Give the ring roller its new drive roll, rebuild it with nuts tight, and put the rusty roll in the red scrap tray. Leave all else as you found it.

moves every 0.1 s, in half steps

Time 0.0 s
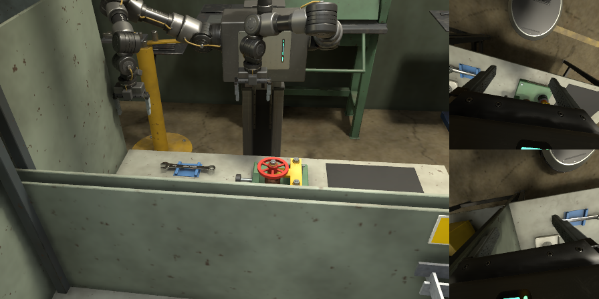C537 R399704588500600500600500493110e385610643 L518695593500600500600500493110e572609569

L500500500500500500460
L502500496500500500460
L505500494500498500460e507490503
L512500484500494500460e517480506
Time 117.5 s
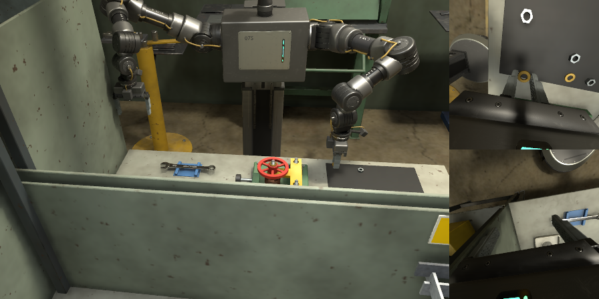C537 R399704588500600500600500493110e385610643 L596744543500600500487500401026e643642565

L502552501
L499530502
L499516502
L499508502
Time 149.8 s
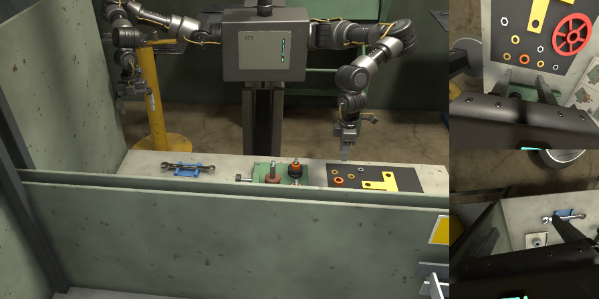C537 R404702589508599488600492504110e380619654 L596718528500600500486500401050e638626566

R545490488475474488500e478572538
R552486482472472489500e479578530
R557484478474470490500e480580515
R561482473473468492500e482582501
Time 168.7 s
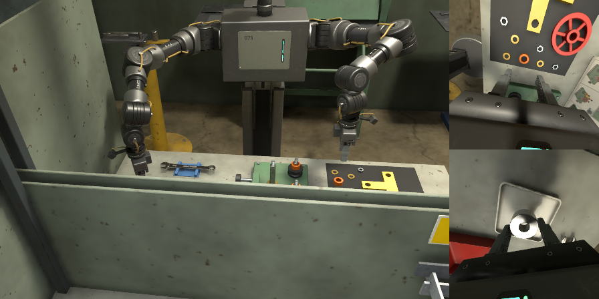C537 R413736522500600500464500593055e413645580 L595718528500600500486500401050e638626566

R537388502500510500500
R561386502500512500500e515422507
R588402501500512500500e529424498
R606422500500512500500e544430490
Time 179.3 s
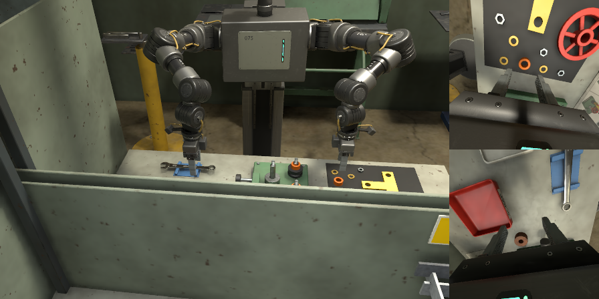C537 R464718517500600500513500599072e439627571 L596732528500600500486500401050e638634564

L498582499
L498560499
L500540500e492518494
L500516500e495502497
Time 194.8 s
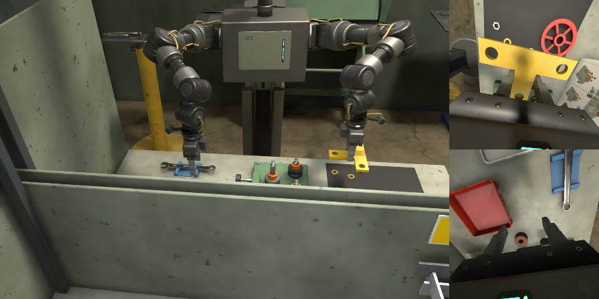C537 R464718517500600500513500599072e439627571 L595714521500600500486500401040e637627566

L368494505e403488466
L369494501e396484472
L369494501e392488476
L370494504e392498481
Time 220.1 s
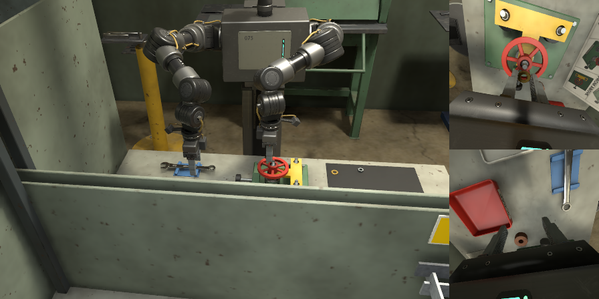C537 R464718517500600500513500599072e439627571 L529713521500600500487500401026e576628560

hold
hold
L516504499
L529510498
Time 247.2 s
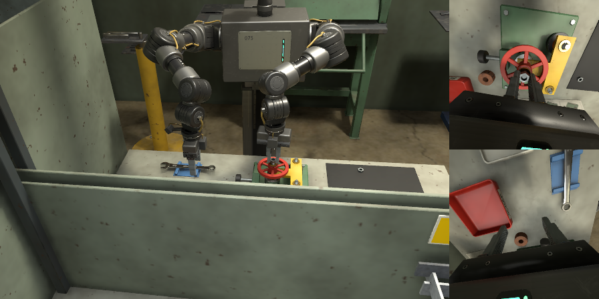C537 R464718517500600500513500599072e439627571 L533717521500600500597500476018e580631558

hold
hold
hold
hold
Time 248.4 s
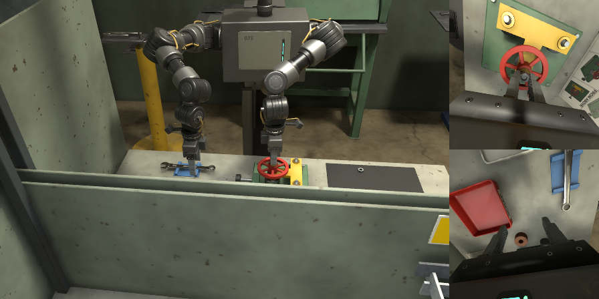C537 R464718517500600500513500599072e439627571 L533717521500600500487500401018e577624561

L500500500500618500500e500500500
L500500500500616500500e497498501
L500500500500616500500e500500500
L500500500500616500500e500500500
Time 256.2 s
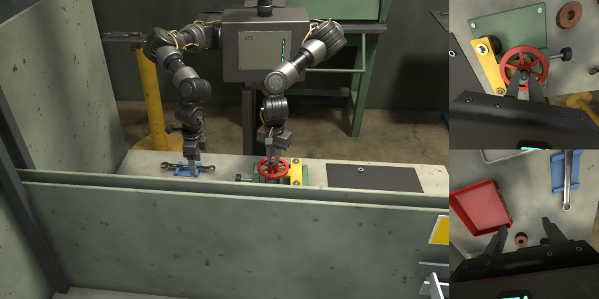C537 R464718517500600500513500599072e439627571 L533718521500600500420500560018e577623561

L502500501502624501500e501504498
L502500501500622500500e498500499
L500498500500622500500e497498501
L502500501500622500500e500500500
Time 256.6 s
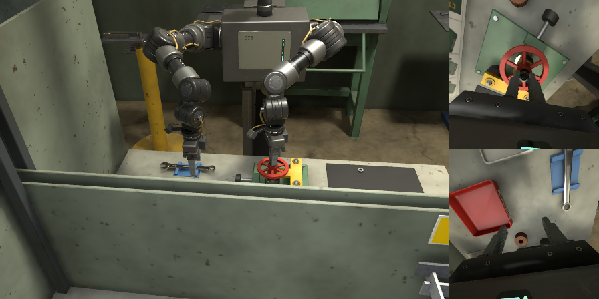C537 R464718517500600500513500599072e439627571 L533718521500600500495500600018e577624561

L502500501500622500500e503502499
L502500501500624500500
L500500500500616500514
L500500500500574500513
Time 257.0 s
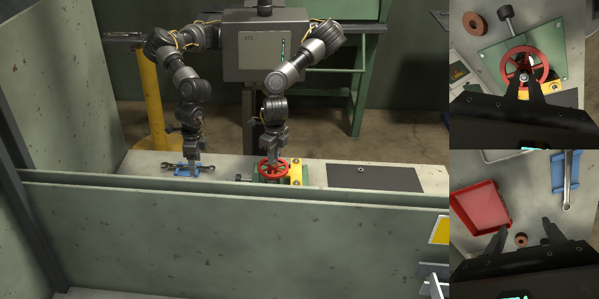C537 R464718517500600500513500599072e439627571 L533718521500600500572500569018e576622562

L500500500500528500500
hold
L500500500500498500500
L499500502500482500500
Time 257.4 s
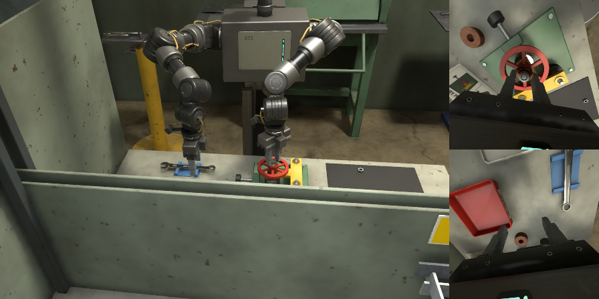C537 R464718517500600500513500599072e439627571 L533718521500600500580500560031e576621562

L499500502500460500500
L500500500500424500500
L500500500500396500500
L502500501500380500500
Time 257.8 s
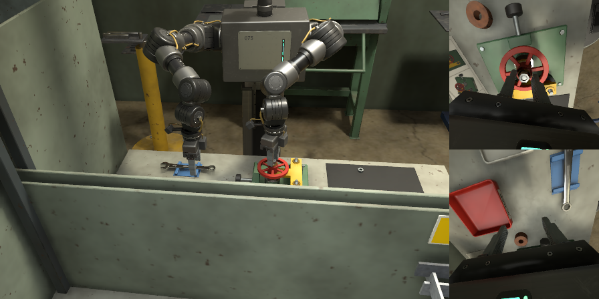C537 R464718517500600500513500599072e439627571 L533718521500600500543500590031e577624560

L500500500500376500500
L500500500500374500500
L500498500500374500500
L500500500500374500500e503518495
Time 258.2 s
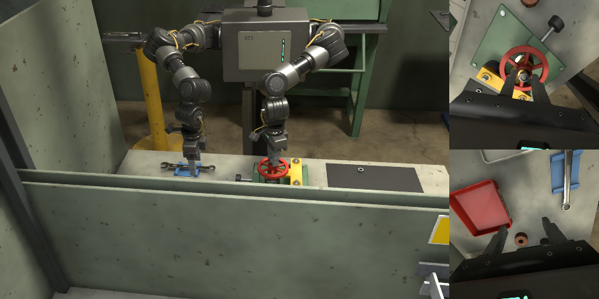C537 R464718517500600500513500599072e439627571 L533718521500600500457500590031e580630558

L500500500501374498500e498508499
L499500502501374498500e497500501
L499498502500374500500e498500499
L499500502498374499500e500500500
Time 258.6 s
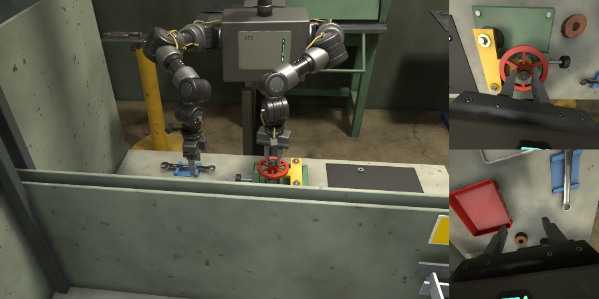C537 R464718517500600500513500599072e439627571 L533718521500600500403500523031e579631558

L502500501500374500500e500498500
L502500501500374500500e500498500
L502500501500372500500e503502499
L500500500500372500500e500500500
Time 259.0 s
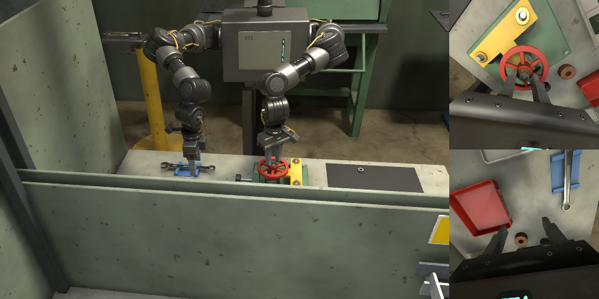C537 R464718517500600500513500599072e439627571 L533718521500600500421500438031e580631558

L501500498500374500500e500500500
L501498498500374500500e497496501
L502500501500374500500e503502499
L501500503500374500500e501504498
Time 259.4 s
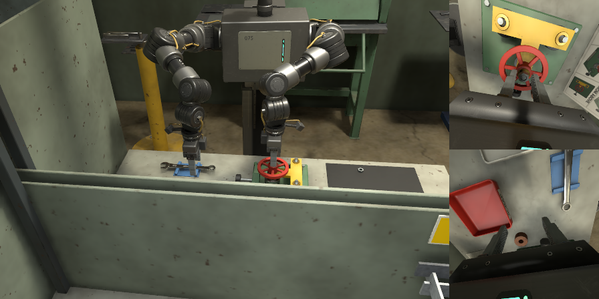C537 R464718517500600500513500599072e439627571 L533718521500600500499500400031e580631558

L499500502500376500500e498502499
L500498500500380500500e497498501
L500498500500388500500e497498501
L499500502500406500500
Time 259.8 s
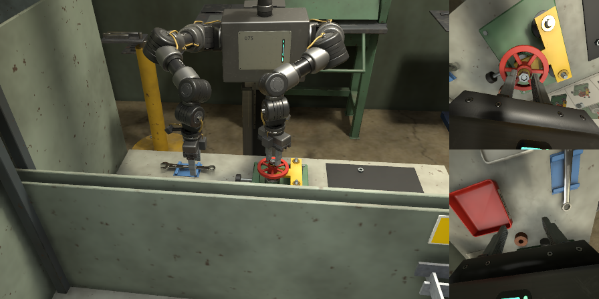C537 R464718517500600500513500599072e439628571 L533718521500600500575500433031e580631558

L499500502500432500469e498502499
L502500501500462500500
hold
hold
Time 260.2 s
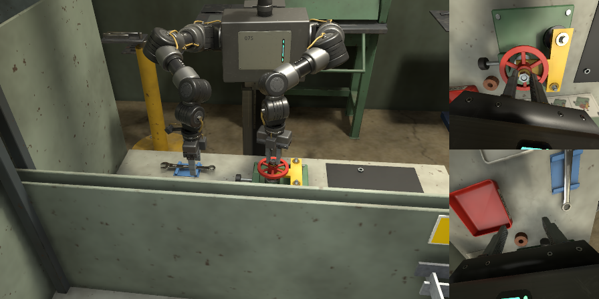C537 R464718517500600500513500599072e439627571 L533718522500600500592500460019e580632558

hold
hold
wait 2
L500500500500548500500
L498500499500596500500
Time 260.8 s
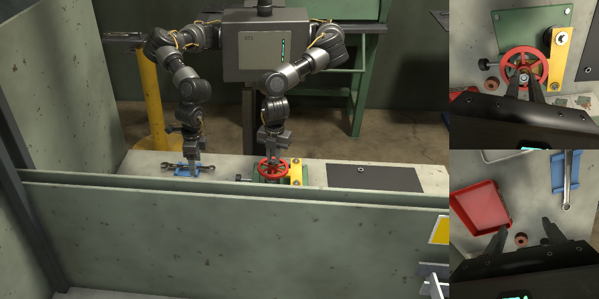C537 R464718517500600500513500599072e439627571 L533718522500600500587500451018e580631558

L498500499500622500500e489470510
L498500499500622500500
L498500499500624500500
L498500499500624500500
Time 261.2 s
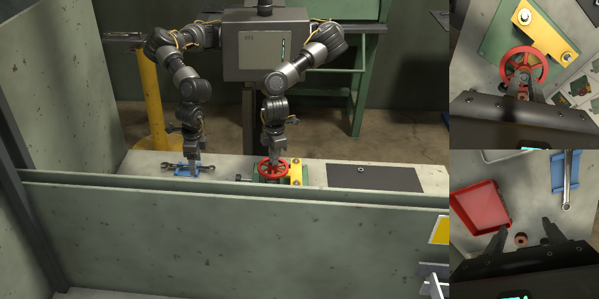C537 R464718518500600500513500599072e439627571 L533718521500600500518500402018e578625560

L500500500500624500500e496490505
L499500502500624500500e499498502
L499498502500622500500e500500500
L499498502500622500500e498500499
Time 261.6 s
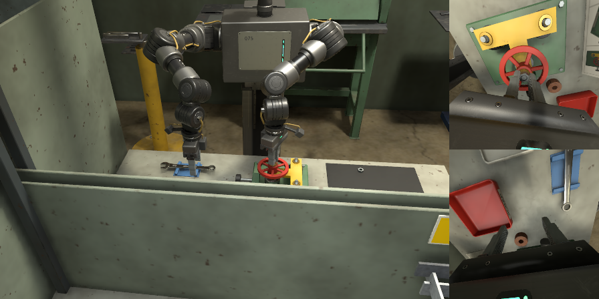C537 R464718517500600500513500599072e439627571 L533718521500600500436500423018e577624561

L499498502500622500500e498500499
L499498502500622500500e500500500
L499498502500624500500e497498501
L498498504500624500500e497498501
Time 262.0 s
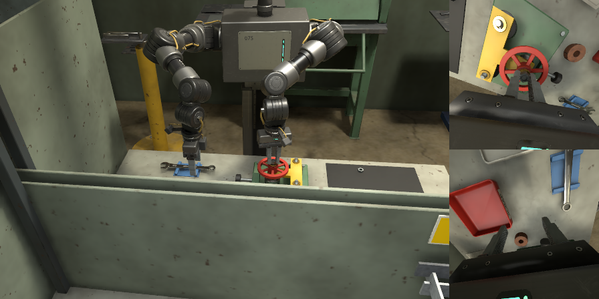C537 R464718517500600500513500599072e439627571 L533718521500600500400500499018e577624561

L498498504500624500500e497498501
L500498504500624500500e498500499
L500498504500622500500e501502498
L500498504500624500500e501502498
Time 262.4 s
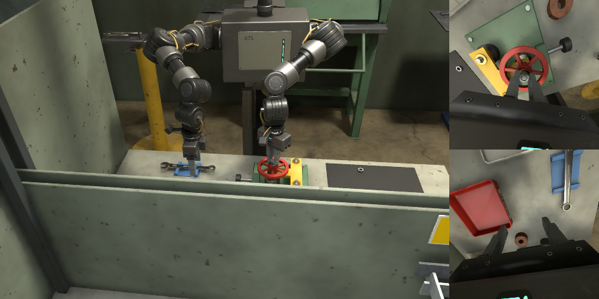C537 R464718517500600500513500599072e439627571 L533718521500600500435500576018e577624561

L501498503500622500500e498500499
L501498503501624498500e497500501
L501498503501622498500e497500501
L501498503500622500500e499496502
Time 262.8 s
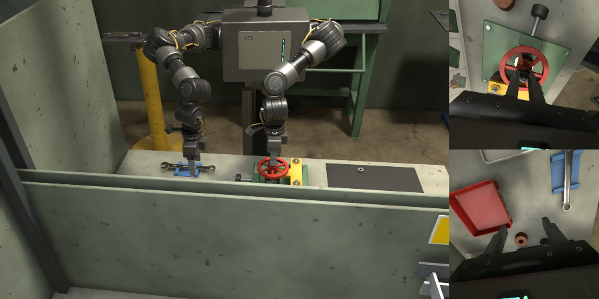C537 R464718517500600500513500599072e439627571 L533718521500600500517500599018e577624561

L501498503502622501500
L502498501500616500514
L502498501500576500513
hold
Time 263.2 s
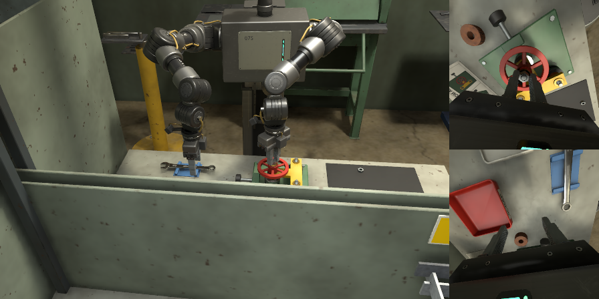C537 R464718517500600500513500599072e439627571 L533718522500600500580500560029e576621562

hold
L500500500500496500500
L500500500500482500500
L500500500500462500500
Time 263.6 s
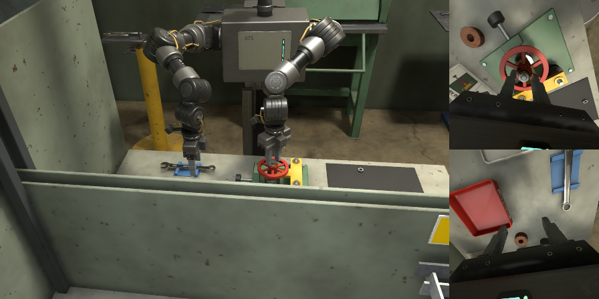C537 R464718517500600500513500599072e439627571 L533718522500600500578500562031e576621562

L500500500500426500500
L501500498500394500500
L503500499500378500500
L502500501500374500500
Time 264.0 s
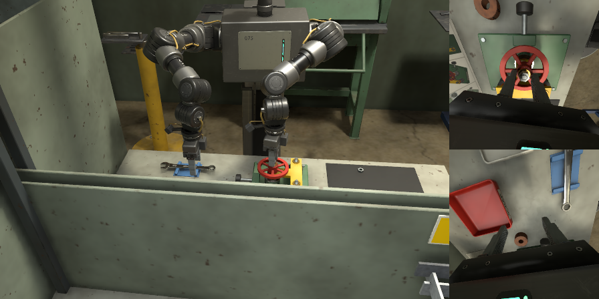C537 R464718517500600500513500599072e439627571 L533718521500600500524500597031e578625560

L500500500500372500500
L500500500501374498500
L499500502501374498500
L499500502500374500500e500512496
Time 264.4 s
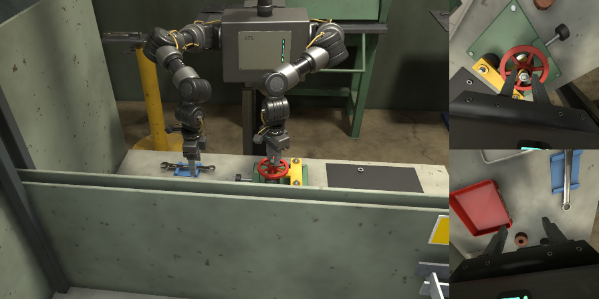C537 R464718517500600500513500599072e439627571 L533718521500600500439500579031e579631558

L499500502500374500500e503500499
L500498500498376499500e499494502
L499500502500372500500e497498501
L500500500500374500500e498502499
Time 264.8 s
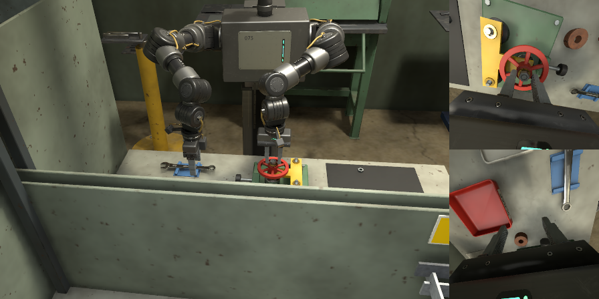C537 R464718517500600500513500599072e439627571 L533718522500600500400500502031e580631558

L500500500500374500500e498502499
L500500500500374500500e498502499
L499500502500374500500e497498501
L499500502500374500500e498502499
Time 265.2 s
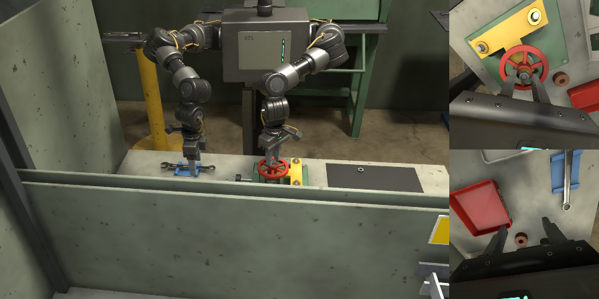C537 R464718517500600500513500599072e439627571 L533718521500600500436500423031e580631558

L501500503500374500500e498500499
L502500501500374500500e500498500
L503498499500374500500e500498500
L500500500500374500500e498502499
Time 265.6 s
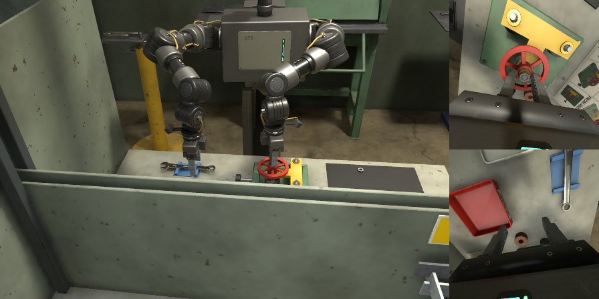C537 R464718517500600500513500599072e439627571 L533718522500600500520500402031e580631558

L500500500500380500500e498504499
L500502500500386500500e497498501
L500500500500408500500
L500498500500432500469
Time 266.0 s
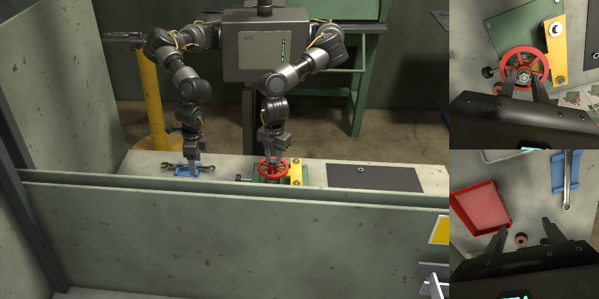C537 R464718517500600500513500599072e439627571 L533718521500600500583500444031e580632558

L500500500500462500500
L502500501500486500500
hold
L499500502
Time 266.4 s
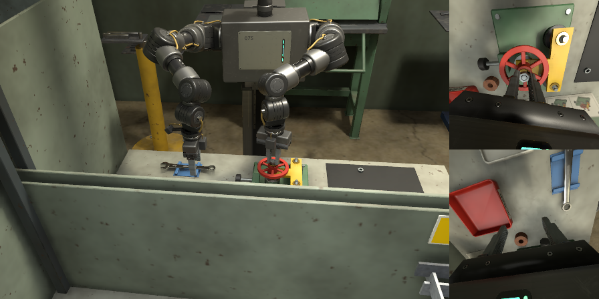C537 R464718517500600500513500599072e439627571 L533718521500600500591500459019e580633557

hold
hold
hold
L499500502500548500500
L499500502502596501500e494474508
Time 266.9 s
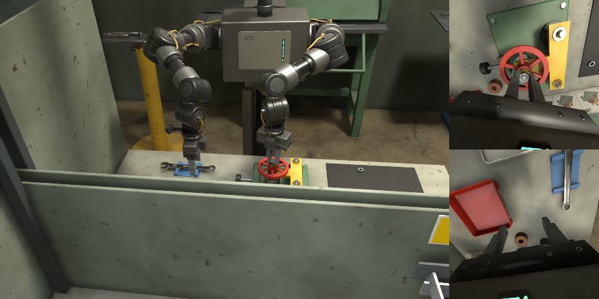C537 R464718517500600500513500599072e439627571 L533718521500600500580500441018e580632558

L499500502502620501500
L499500502500622500500
L499500502500622500500
L499500502500622500500
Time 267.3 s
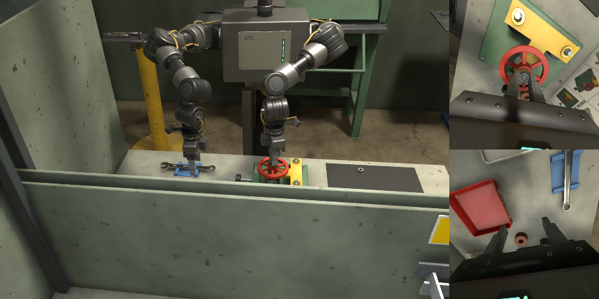C537 R464718517500600500513500599072e439627571 L533718521500600500507500400018e578626560

L499498502500622500500
L499498502500624500500e496490505
L499498502500624500500e500500500
L499498502500622500500e501502498
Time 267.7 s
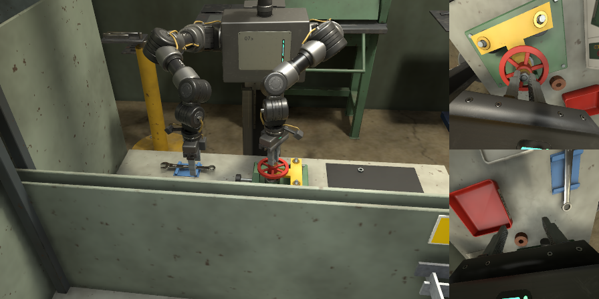C537 R464718517500600500513500599072e439627571 L533718521500600500428500430018e577624561

L499498502500622500500e500500500
L501498503500624500500e498500499
L501498503500624500500e500500500
L501498503502622501500e500500500
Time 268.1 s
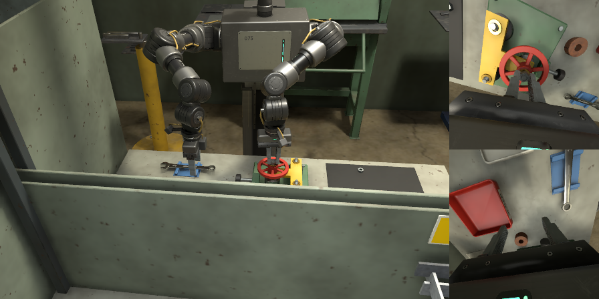C537 R464718517500600500513500599072e439627571 L533718521500600500401500511018e577624561

L501500503502622501500e500500500
L501500503500622500500e501502498
L501500503500622500500e501502498
L501500503500622500500e500500500
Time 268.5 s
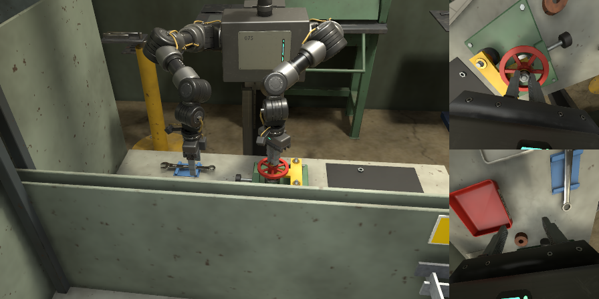C537 R464718517500600500513500599072e439627571 L533719521500600500443500582018e577624560

L501500503500622500500e500500500
L501500503500622500500e500500500
L501500503500622500500e501502498
L501500503500624500500e501502498
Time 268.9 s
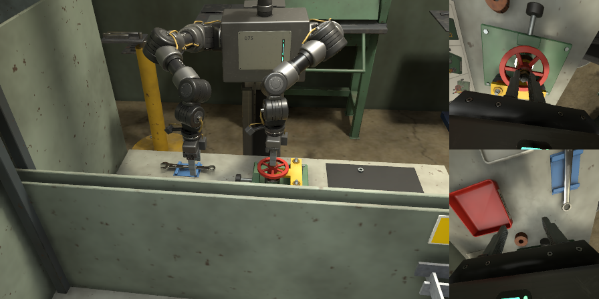C537 R464718517500600500513500599072e439627571 L533719521500600500527500596018e577624561

L501500503500622500500
L501500503501614498515
L501498503501574498513
hold
